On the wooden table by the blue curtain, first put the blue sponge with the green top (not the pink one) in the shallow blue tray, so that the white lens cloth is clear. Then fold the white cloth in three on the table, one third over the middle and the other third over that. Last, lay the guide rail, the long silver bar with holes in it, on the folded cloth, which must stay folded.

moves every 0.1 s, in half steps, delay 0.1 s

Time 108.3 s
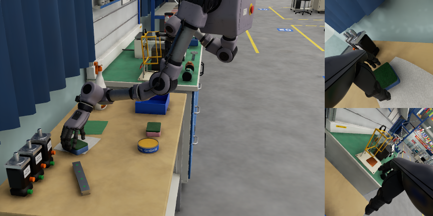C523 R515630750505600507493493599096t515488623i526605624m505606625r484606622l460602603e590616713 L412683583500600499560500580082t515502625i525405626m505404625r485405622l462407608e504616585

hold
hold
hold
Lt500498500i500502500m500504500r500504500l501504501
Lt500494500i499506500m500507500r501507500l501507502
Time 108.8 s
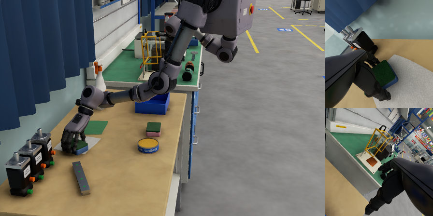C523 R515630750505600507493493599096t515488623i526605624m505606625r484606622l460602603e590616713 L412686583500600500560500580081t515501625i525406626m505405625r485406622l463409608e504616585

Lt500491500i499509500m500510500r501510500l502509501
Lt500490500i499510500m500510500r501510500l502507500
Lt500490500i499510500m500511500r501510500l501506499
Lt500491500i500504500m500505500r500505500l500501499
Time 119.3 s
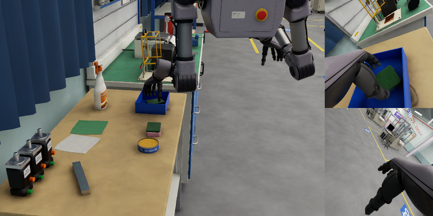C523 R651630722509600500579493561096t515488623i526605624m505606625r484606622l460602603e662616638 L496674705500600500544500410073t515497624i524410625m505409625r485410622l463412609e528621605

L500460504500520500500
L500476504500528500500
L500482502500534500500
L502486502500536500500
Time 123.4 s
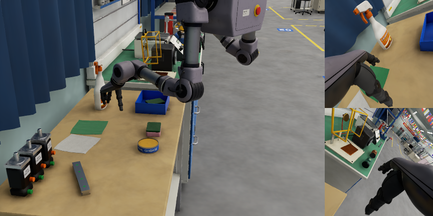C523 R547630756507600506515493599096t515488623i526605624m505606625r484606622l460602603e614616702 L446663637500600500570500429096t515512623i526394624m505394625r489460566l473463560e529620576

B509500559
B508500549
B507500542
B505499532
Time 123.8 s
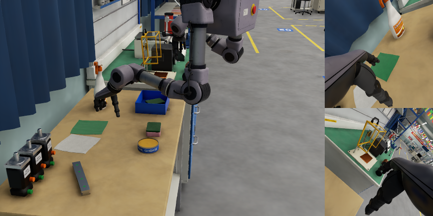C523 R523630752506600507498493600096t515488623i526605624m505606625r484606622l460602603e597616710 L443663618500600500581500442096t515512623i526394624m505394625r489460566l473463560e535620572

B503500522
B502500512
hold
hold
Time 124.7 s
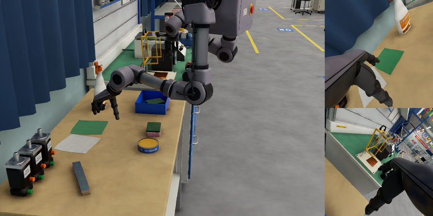C523 R515630750505600507493493599096t515488623i526605624m505606625r484606622l460602603e590616713 L443663612500600500584500446096t515512623i526394624m505394625r489460566l473463560e538620571

L478518461500514500500t500487501i499509501m500511500
L478518463500514500500t500489500i499510500m500511500
L478520463502516500500t500489500i499509499m500511500
L476520463502516500500t500489500i499510500m500510500
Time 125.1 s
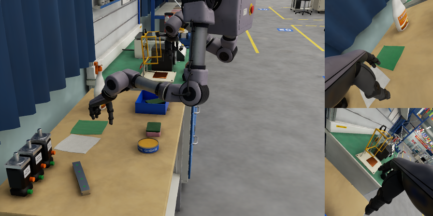C523 R515630750505600507493493599096t515488623i526605624m505606625r484606622l460602603e590615713 L438667605500600500578500437075t515496624i525407626m505407625r489460566l473463560e530617558

L476520463500516500500t500489500i499510500m500511500
L478520465500516502500t500489500i499511500m500511500
L478520465500516500500t500489500i499511500m500511500
L478520461500516500500t500491500i499510500m500511500
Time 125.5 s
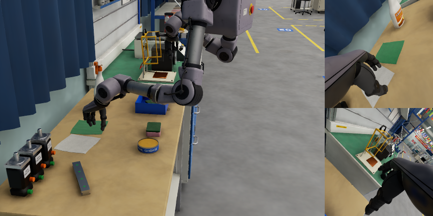C523 R515630750505600507493493599096t515488623i526605624m505606625r484606622l460602603e590615713 L433672597500600500570500428047t515483624i523420625m505421625r489460566l473463560e523614550

L476518463502514500500t500497500i499510500m500510500
L478520463502514500500t500498500i500505500m500504500
L478520463500514500500t500501500
L476518463500516502500t500493498i500503499m500502499r500500499l500500499
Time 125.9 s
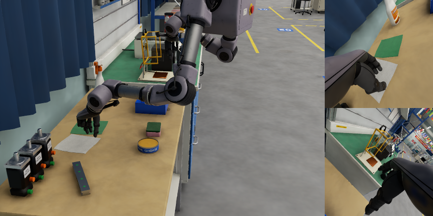C523 R515630750505600507493493599096t515488623i526605624m505606625r484606622l460602603e590615713 L428676589500600501562501421032t515477624i523430625m505431625r489460566l473463560e516610545

L476520463500516502500t500499500i500502500m500501500r500499500l500499500
L478520463500514500500t500499500i500501500
L479518468500514500500t501493499i500504499m500503499r500500499l500500499
L483514472500512500500t500500501i500500501m500501500r500501500l500501500
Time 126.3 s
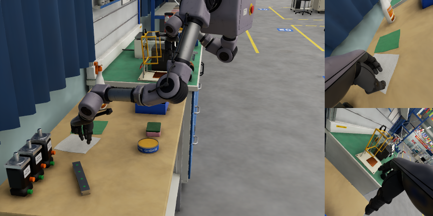C523 R515630750505600507493493599096t515488623i526605624m505606625r484606622l460602603e590616713 L423680582499600501552501415028t515475624i522432625m505432625r489459566l473462559e509607543

L490508483500508500500t500498500i500501500m500501500
Lt499504501i500498501m500499501r500500501l500500501
L500502500t500502500i500499500
hold
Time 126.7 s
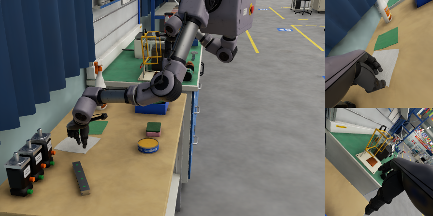C523 R515630750505600507493493599096t515488623i526605624m505606625r484606622l460602603e590616713 L422681579499600501548501412025t515472624i522433625m505433625r489460566l473463559e506606543

hold
L500518500
L500536500
L500538500
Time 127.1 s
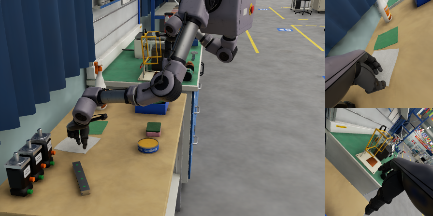C523 R515630750505600507493493599096t515488623i526605624m505606625r484606622l460602603e590616713 L422683578499600501548501412027t515474624i522432626m505432625r489460566l473462560e506607544

L500528500
L500516500
hold
Lt498499500
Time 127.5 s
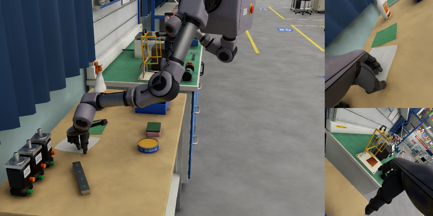C523 R515630750505600507493493599096t515488623i526605624m505606625r484606622l460602603e590615713 L421688579499600501548501412028t516475624i522432625m505433625r489460566l473462560e505608548

L504512498
Li500502500m500501500
L504508498t498496500i500505500m500505500
L504504498
Lt499496500i500505500m500505500
Lt500496500i500505500m500505500
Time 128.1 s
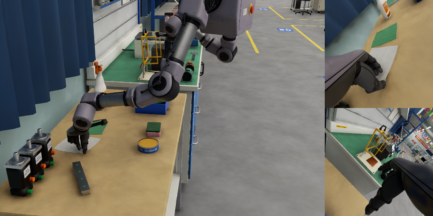C523 R515630750505600507493493599096t515488623i526605624m505606625r484606622l460602603e590616713 L421688579500600501548501412022t515473624i522436625m505436625r489460566l473462560e505608548

Lt500496500i500505500m500505500
Lt500496500i500505500m500505500
Lt500496500i500505500m500505500
Lt500495500i500505500m500505500
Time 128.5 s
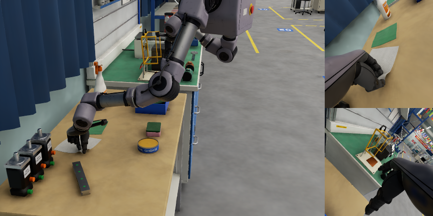C523 R515630750505600507493493599096t515488623i526605624m505606625r484606622l460602603e590616713 L421688578499600501548501412012t515469624i521442625m505442625r489460566l473462560e505608548

Lt500495500i500505500m500505500
Lt500495500i499505500m500505500
Lt500494500i500505499m500505500
Lt500494500i500505499m500505500
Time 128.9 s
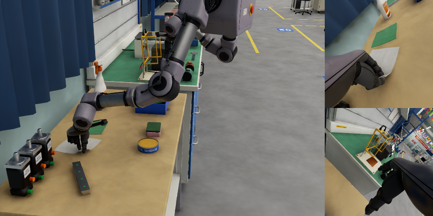C523 R515630750505600507493493599096t515488623i526605624m505606625r484606622l460602603e590616713 L421688578499600501548501412002t515465625i521448626m505448625r489460566l473462560e505608548

Lt500493500
Lt501493498m500503498l500500499
Lt501487496i499507497m500506497r500500497l500500498
L502504500500496500500t501486496i499509497m500507497l500500497
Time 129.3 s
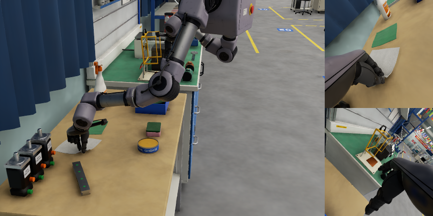C523 R515630750505600507493493599096t515488623i526605624m505606625r484606622l460602603e590615713 L421688579499600501548501412000t515464626i521449626m505451626r489460566l473462560e505608548

L500498500500484500500t501486496r500500497
L496488500500472500500r500500497l500500498
L494480499500466500500r500500497l500500498
L492478499498464498500r500500497l500500498
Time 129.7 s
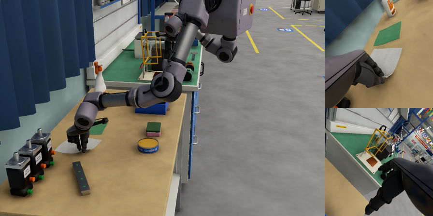C523 R515630750505600507493493599096t515488623i526605624m505606625r484606622l460602603e590616713 L421687578500600501557501418000t514464626i521450626m505451626r489460562l473462557e507608547

L490480501498464498500r500500497l500500498
L490484503498464498500l500499498
L490488501497464494500r500499498l500499498
L492492501495464491500r500499498l500499498
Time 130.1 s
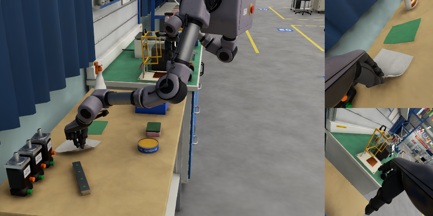C523 R515630750505600507493493599096t515488623i526605624m505606625r484606622l460602603e590615713 L419682578501600500577499436000t514464626i521450626m505451626r489460559l473462554e512610547

L490492501493464489500l500499498
L490494503493464489500r500499499
L488494501495466489500l500499499
L490496501495464489500r500498499l500499499
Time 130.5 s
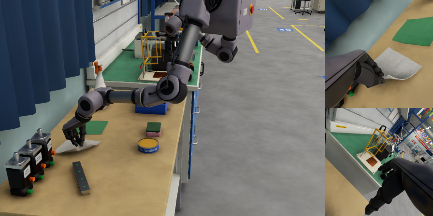C523 R515630750505600507493493599096t515488623i526605624m505606625r484606622l460602603e590616713 L417681578509600497590490458000t514464626i521450626m505451626r488459557l472461552e511612552

L490496501495464489500
L490498503495466489500
L490498501497466490500
L490498501499464488500
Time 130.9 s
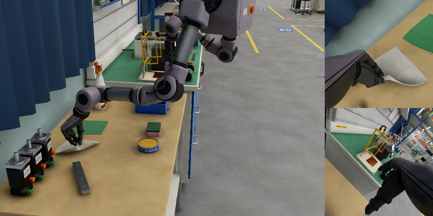C523 R515630750505600507493493599096t515488623i526605624m505606625r484606622l460602603e590616713 L415680579518598498597482483000t514464626i521450626m505451626r488457556l472460551e509613558

L490498499499464488500
L488500499499466488500
L490502499499466488500
L490500501501466488500
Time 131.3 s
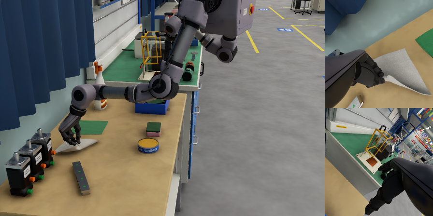C523 R515630750505600507493493599096t515488623i526605624m505606625r484606622l460602603e590616713 L414680579526596504596474508000t514464626i521450626m505451626r488457556l472460551e504613564

L490500501501466488500
L490502499501464490500
L490504499501464492500
L490504499503464492500
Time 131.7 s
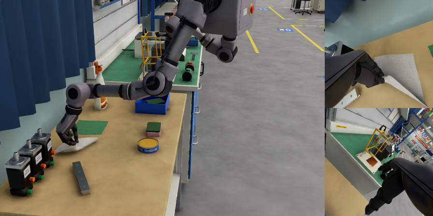C523 R515630750505600507493493599096t515488623i526605624m505606625r484606622l460602603e590616713 L411680579532594514587465535000t514464626i521450626m505451626r488457556l472460551e497611569

L490504499503464492500
L490504499503466492500
L492506499503468494500
L494504499502474496500
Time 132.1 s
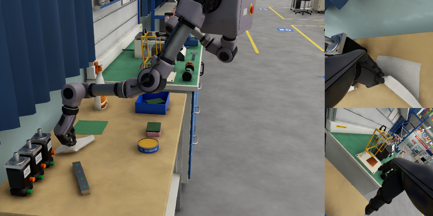C523 R515630750505600507493493599096t515488623i526605624m505606625r484606622l460602603e590616713 L410681579533592523575460552000t514464626i521450626m505451626r488457556l472460551e493610572

L498502500502486498500
hold
hold
hold
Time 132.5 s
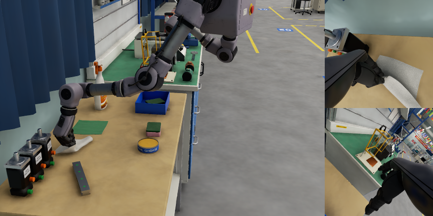C523 R515630750505600507493493599096t515488623i526605624m505606625r484606622l460602603e590616713 L409681579531591528568458560000t514464626i521450626m505451626r488457556l472460551e491609573

L492504501
L484508500
L482510502
L488510503
L494508501
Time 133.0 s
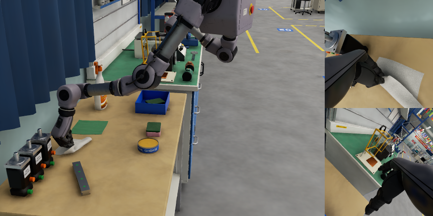C523 R515630750505600507493493599096t515488623i526605624m505606625r484606622l460602603e590616713 L406682580531591528568458560000t514464626i521450626m505451626r488457556l472460551e488607575

hold
hold
hold
Li499507497
Lt501491497i500502499m500501498r500501502l500501502
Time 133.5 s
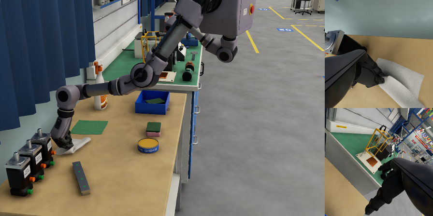C523 R515630750505600507493493599096t515488623i526605624m505606625r484606622l460602603e590616713 L405683580531591528568458560000t514464626i521450626m505451627r488457556l472460551e487607576

Lt501500498i501492501m500491499r500503506l500501504
Lt501506499i501492499m500484500r500502506l501502508
Lt501508499i501489499m500486499r500502507
Lt500507500i501491499r500501505
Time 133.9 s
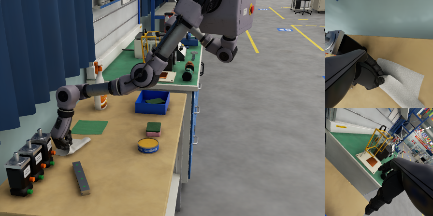C523 R515630750505600507493493599096t515488623i526605624m505606625r484606622l460602603e590616713 L405683580531591528568458560010t515466624i521443625m505440626r489459562l473462557e487607576

Lt500503500m500498499l500500502
hold
hold
hold
L496498496491500509500t500503500i500497500m500497500
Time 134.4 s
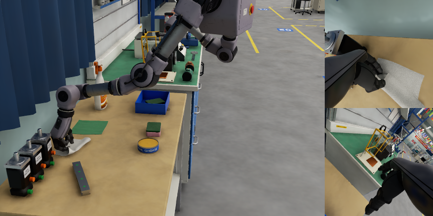C523 R515630750505600507493493599096t515488623i526605624m505606625r484606622l460602603e590616713 L405683580531591528568458560021t515471624i522436625m505435625r489460566l473462560e487607576

L493498493480502522500
L493498493475504527500
L492498495477504528500
L491484493477504528500
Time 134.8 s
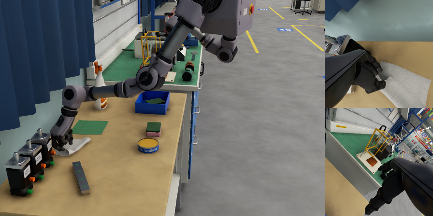C523 R515630750505600507493493599096t515488623i526605624m505606625r484606622l460602603e590616713 L403683578518597515574477563026t515474624i522433625m505432625r489460566l473462560e492610577

L494472497479506524500
L501458508484510520500
L506452521490516515500
L507464533495524508500
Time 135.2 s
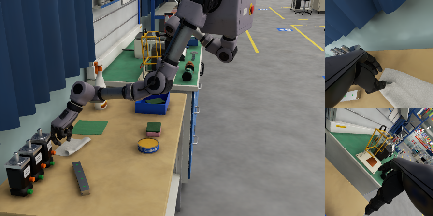C523 R515630750505600507493493599096t515488623i526605624m505606625r484606622l460602603e590616713 L402676578502600501580498561027t515474624i522433625m505432625r489460566l473462560e500614577

L505480543498534502500
L505490551500538500500
L505496549502538500500
L504502541502540500500
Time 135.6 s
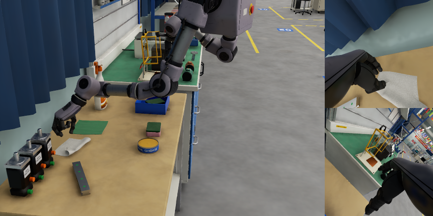C523 R515630750505600507493493599096t515488623i526605624m505606625r484606622l460602603e590616713 L403672588500600500593500536027t515474624i522433625m505432625r489460566l473462560e506616577

L503504528500540500500
L500504518500540500500
L500504514502540500500
L501504512502538500500
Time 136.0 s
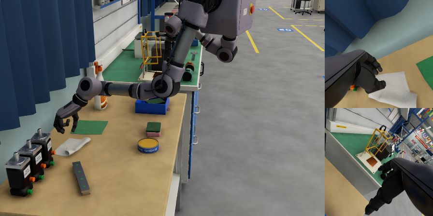C523 R515630750505600507493493599096t515488623i526605624m505606625r484606622l460602603e590616713 L404673593500600499599500511027t515474624i522433625m505432625r489460566l473462560e507616576

L501504510500538500500
L499504512500538500500
L499504512502540500500
L499504512502540500500
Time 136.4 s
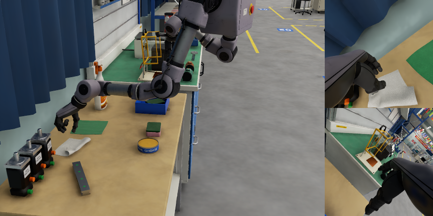C523 R515630750505600507493493599096t515488623i526605624m505606625r484606622l460602603e590616713 L404674596500600500598500480027t515474624i522433625m505432625r489460566l473462560e506616572

L499504510500538500500
L499506512500538500500
L499508512502540500500
L499506510502540500500
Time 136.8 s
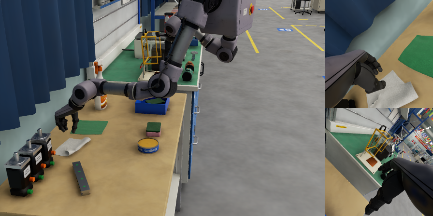C523 R515630750505600507493493599096t515488623i526605624m505606625r484606622l460602603e590616713 L403675598499600500590501456027t515474624i522433625m505432625r489460566l473462560e504614570

L499506510500538500500
L499506512500540500500
L499506512500540500500
L499506512502538500500
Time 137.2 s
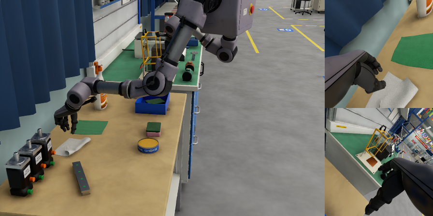C523 R515630750505600507493493599096t515488623i526605624m505606625r484606622l460602603e590616713 L403676600499600501574501432027t515474624i522433625m505432625r489460566l473462560e499612568

L499506510502538500500
L499506508500532500500
L499502506500522500500
L500502504
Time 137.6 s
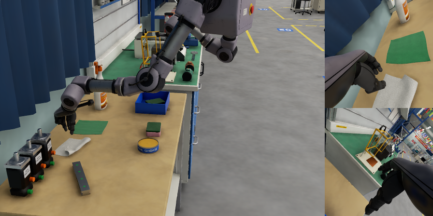C523 R515630750505600507493493599096t515488623i526605624m505606625r484606622l460602603e590616713 L403678602499600501555501416027t515474624i522433625m505432625r489460566l473462560e492609569

L500500502500504500500
hold
hold
L500520498
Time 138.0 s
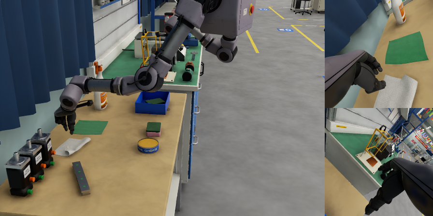C523 R515630750505600507493493599096t515488623i526605624m505606625r484606622l460602603e590616713 L403678603499600501552502415027t515474624i522433625m505432625r489460566l473462560e491608570

L502538498
L502542500
L500534500
L500528498
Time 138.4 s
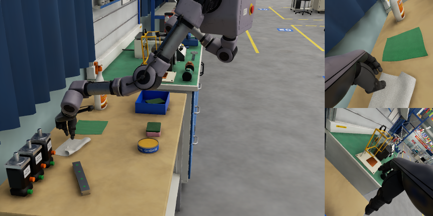C523 R515630750505600507493493599096t515488623i526605624m505606625r484606622l460602603e590616713 L403685603499600501552502415027t515474624i522433625m505432625r489460566l473462560e488607573

L500522500
L500512500
hold
hold
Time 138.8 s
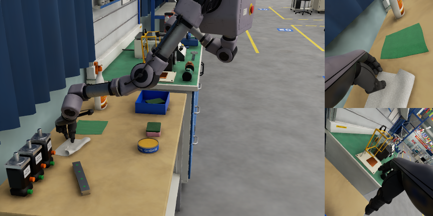C523 R515630750505600507493493599096t515488623i526605624m505606625r484606622l460602603e590615713 L403688603499600501552501415026t515474624i522433625m505432625r489460566l473462560e487607575

hold
Lt500497500i500501500m500503500
Lt500495500i500503500m500504500
hold
Lt500496500i500503500m500504500
Lt500497500i500503500m500504500
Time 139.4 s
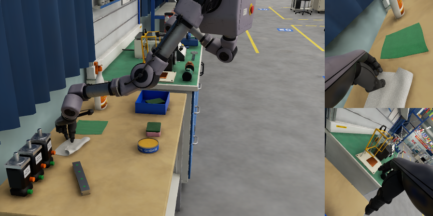C523 R515630750505600507493493599096t515488623i526605624m505606625r484606622l460602603e590616713 L403688602499600501552501415019t515470624i522435625m505436625r489460566l473462560e487607575

Lt500497500m500504500
Lt500497500i500503500m500504500
Lt500497500i500503500m500504500
Lt500497500i500503500m500504500
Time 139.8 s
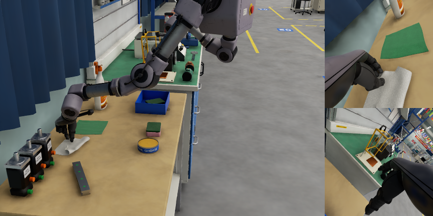C523 R515630750505600507493493599096t515488623i526605624m505606625r484606622l460602603e590616713 L403688603499600501552501415010t515466624i522439625m505442625r489460566l473462560e487607575

Lt500497500i500503500m500504500
Lt500497500i500503500m500504500
Lt500497500i500503500m500504500
Lt500497500i500503500m500504500
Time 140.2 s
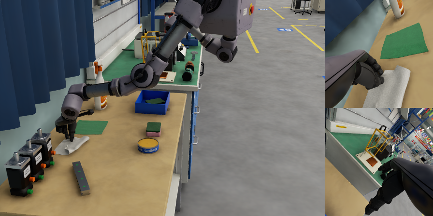C523 R515630750505600507493493599096t515488623i526605624m505606625r484606622l460602603e590616713 L403688603499600501552502415002t515462624i521443625m505447625r489460566l473462560e487607575

Li500504500m500504500
Lt500497500m500505500
Lt500496500i500504500m500505500
Lt500495500i500505500
Lt500499500i499505500m500501500
